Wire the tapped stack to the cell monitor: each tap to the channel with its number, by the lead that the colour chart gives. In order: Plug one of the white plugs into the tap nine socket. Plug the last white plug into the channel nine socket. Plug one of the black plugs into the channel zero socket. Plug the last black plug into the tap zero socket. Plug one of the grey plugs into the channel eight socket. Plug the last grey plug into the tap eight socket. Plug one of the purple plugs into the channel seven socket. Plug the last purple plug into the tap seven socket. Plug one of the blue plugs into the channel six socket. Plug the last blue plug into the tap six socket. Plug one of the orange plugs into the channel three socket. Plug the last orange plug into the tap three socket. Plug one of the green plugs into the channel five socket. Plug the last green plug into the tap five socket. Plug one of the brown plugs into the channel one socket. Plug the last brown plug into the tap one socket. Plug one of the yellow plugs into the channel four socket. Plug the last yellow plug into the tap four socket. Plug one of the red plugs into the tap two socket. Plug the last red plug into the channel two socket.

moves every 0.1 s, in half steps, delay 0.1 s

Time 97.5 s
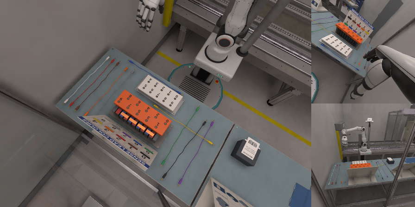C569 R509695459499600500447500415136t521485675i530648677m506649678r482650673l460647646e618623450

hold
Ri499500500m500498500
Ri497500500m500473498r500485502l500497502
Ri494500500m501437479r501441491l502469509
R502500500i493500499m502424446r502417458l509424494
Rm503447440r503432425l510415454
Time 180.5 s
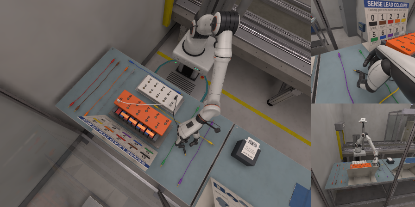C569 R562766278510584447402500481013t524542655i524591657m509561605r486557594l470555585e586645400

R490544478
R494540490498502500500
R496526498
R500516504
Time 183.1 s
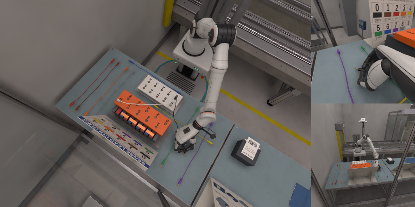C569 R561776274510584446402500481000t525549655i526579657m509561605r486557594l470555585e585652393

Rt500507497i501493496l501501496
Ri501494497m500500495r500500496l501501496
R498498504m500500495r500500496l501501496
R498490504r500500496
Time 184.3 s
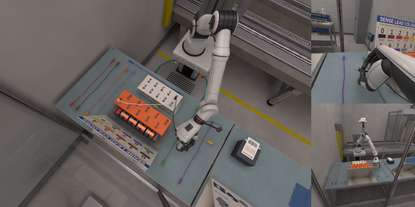C569 R558754277502588452415476453000t524550655i526578657m509563593r486560583l469559575e584640406

R486426520507464538500t501506498i501494497m500501497r500501497
R484428520509466540500
R482432524509468542500t501506497m500500498l500501499
R482436524509468542500
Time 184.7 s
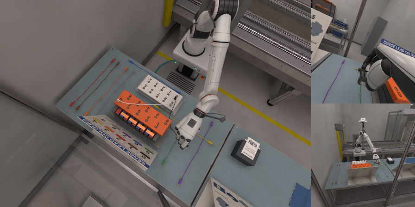C569 R555741281488589457437460434000t524550655i526577657m509564590r486561580l469559573e583635414

R480440528509470540500
R478440530509470542500
R476442530509472544500
R476448532509474544500
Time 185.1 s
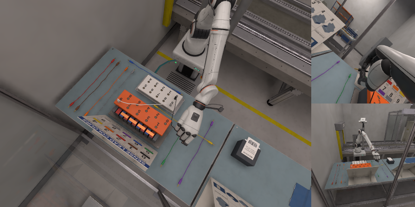C569 R549726287466585459473450418000t525550654i526577657m509564589r486561580l468560573e582628427

R474454534511474544500
R472456536513476544500
R469462538513478546500
R467468538513478546500
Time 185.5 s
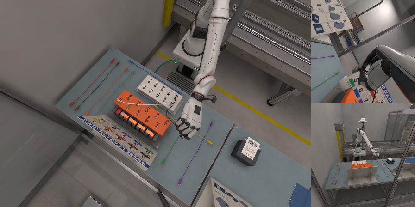C569 R543717293448575459502453412000t525550654i526577657m509564589r486561580l468560573e582626435

R467474540515478546500
R463484542517480544500
R463502544521482544500
R459522543523484542500
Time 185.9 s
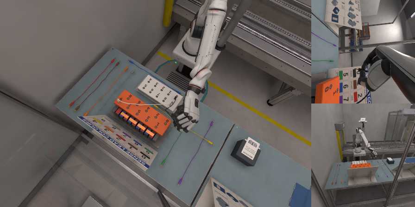C569 R535712302431558458531471409000t525550654i526577657m509564589r486561580l468560573e582624443

R466542536524486534500
R474560526522490520500
R486560516518496510500
R494542508510500502500t501505498i501495497r500501499
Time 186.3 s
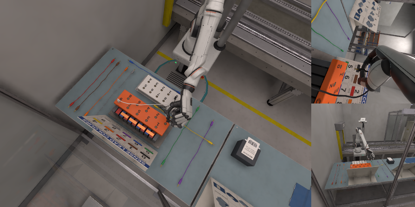C569 R528723309423549460544496410000t525550654i526577657m509564589r486561580l468560573e580624442

R500522504506500500500t501506498
R500506502502500498500t501505498
R500498502t500503499i500497499r499500500
Rm500499503r500499502l501499502
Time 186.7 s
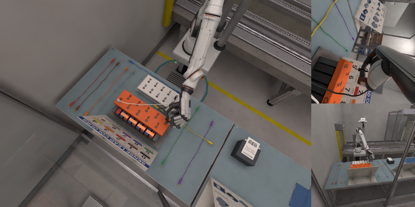C569 R528726309423550461544498410000t525550654i527577657m509564589r486561579l468560573e580624440

Rm500499504r500499503
Rm500499504r500499503l501498503
Rm500500503r500499502l501499502
hold
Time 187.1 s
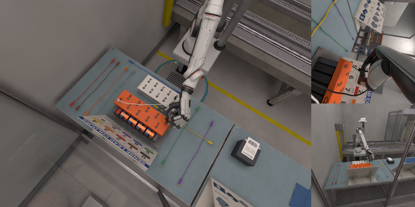C569 R528726309423551461544498410000t525550655i526578657m509562593r486560583l469558575e580624440

R498500502t501505498i501495497r500500501l501500501
R498504502t501508497i501493496m500500499r500500499l501500499
R498510502498500496500t501508496i502492495m500501497r500501498l500501498
R496518504496500494500t501509496i502491496m500501497r499501497l500501497
R496524504496500494500m500501497r499501497l500501498
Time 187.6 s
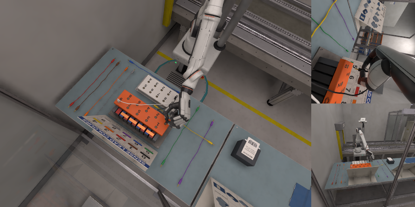C569 R527728309424552461544496410000t525551654i526577656m509563592r486560582l469558575e579625439

R498526504498500494500i501492496
R498522504m500500498l500501499
R498514502r500501499
R500510502
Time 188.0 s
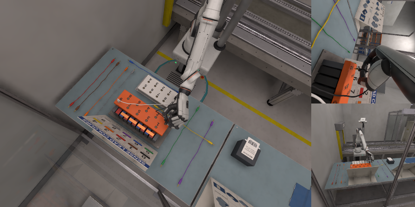C569 R527734309425554460543494410000t525551655i526577657m509564589r485560580l468559573e578626435

R500510502
R500510504
R500508504
R500506502
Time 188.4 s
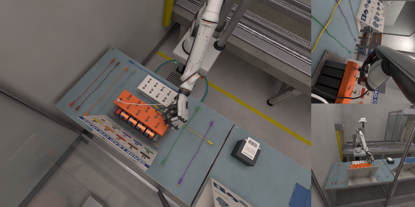C569 R527736309425554460543494410000t525551655i526577657m509564589r485561580l468560572e577626434

hold
Rt502511495i502490495
Rt502512495i502489494
Rt502514494i503487493
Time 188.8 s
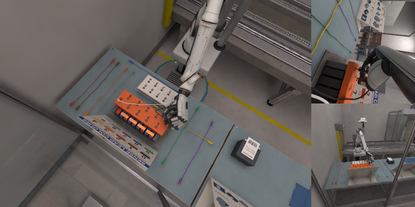C569 R527736309425553460543494410000t524551655i526577657m509564589r485561580l468560572e577626433

R498504504t502517492i503485491
R500510504t503518491i503483490
R500516506
R500518506
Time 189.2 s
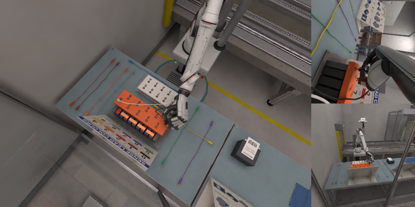C569 R527737309425553460543493410000t524551655i527577657m509564589r485561580l468560572e577626433

R498518504
R500520506
R500524506
R498526506
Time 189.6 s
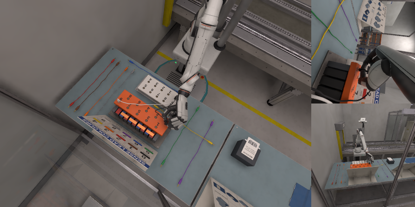C569 R527739309425553460544493410000t522552654i527577657m509564589r485561580l468560572e577627431

R498526506
hold
hold
hold
R498508506t503510496i501490494
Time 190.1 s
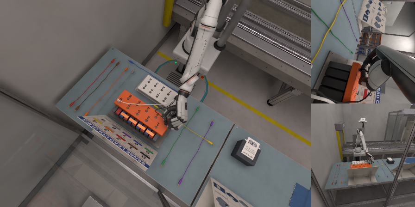C569 R527741309425553460544493410000t521552654i527578657m509564589r485561580l468560572e576627430

R498500506t500501500i500499500
R498498504t500499500i500501500
Rt500498500i500501500
R498498502t500497500i500502500
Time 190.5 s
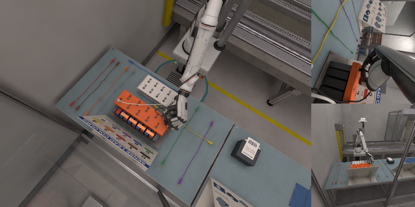C569 R527740309426554460543494410000t521551654i527579658m509564589r485561580l468560572e577627431

Rt500497500i500502500
Rt501492500i499510499m500499505r500499502l500499502
R500498504t502492500i498514498m500498510r500500505l501497507
Rt502495500i498509499m500497511r500498505l501498505
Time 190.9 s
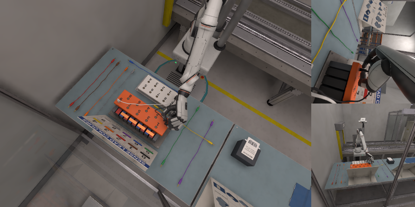C569 R527740310425554460543494410009t522545654i526586657m509563592r486560581l468559574e577627431

Rt502499500i499502500m500500509r500497509l501498507
Rm500501506l500500504
Rr500501505l501500502
Ri500499500m499500502r500500503l501500502
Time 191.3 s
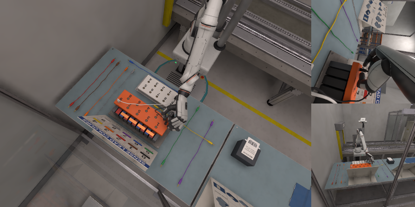C569 R527740310425554460543494410014t524542654i524592657m509562604r486557591l469557582e577627431

R506494506498498500500
R512488510m500500501r500499502
R518480514496498500500l501499501
R516472516494496500500l501499501
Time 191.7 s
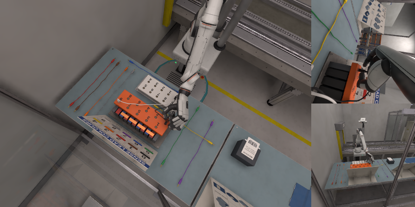C569 R530738311426553458545492411013t524542654i525591657m509562605r486557593l469556583e578626434

R500456524488498494500
R478448534482500488500l500500501
R457454539482498484500
R443470541484498482500
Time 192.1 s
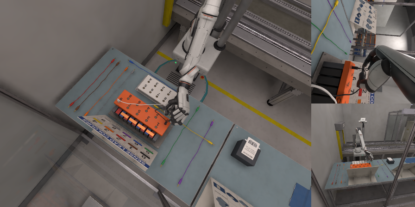C569 R528730316430552452545481413013t524542654i525591657m509562605r486557594l470556584e579624442

R437482543486496484500
R437488547488492486500
R435494551486488486500
R433498555482486482500
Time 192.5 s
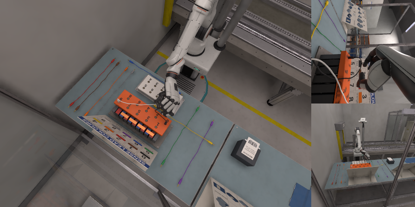C569 R516726325439554443547467418013t524542654i525591657m509562605r486557594l469556585e577623448

R427504561480488474500
R423506565482490468500
R425508563484490464500
R425510565488486464500
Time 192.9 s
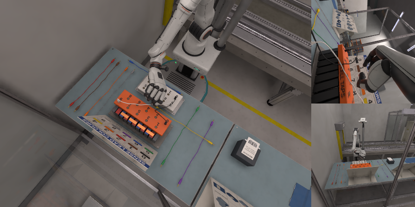C569 R502726338456556430546447429013t524542654i525591657m509562605r486557594l469556585e567625445

R427512565494482466500
R427514567500476466500
R431516565508468470500
R433518563514464476500
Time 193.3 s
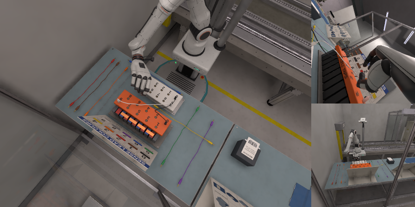C569 R487730353487562423543433439013t524542654i525591657m509562605r486557594l469556585e543634445

R435520563522460484500
R439522561530456490500
R447520555536458494500
R453520549540462501500
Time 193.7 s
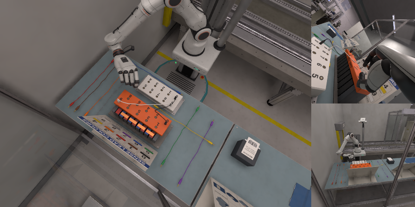C569 R476735367516576437555441442013t524542654i525591657m509562605r486557594l469556585e526646445

R461520547544464505500
R467520544548468505500
R469522542550472507500
R471526542550476509500
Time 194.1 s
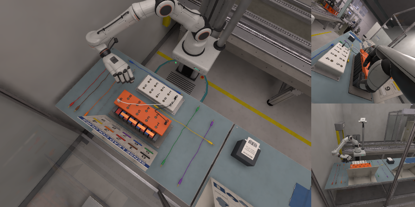C569 R469741379526592472571462441013t524542654i525591657m509562605r486557594l469556585e517656440

R475528544552480509500
R479532544554482507500
R485540544554484505500
R489548546554486505500
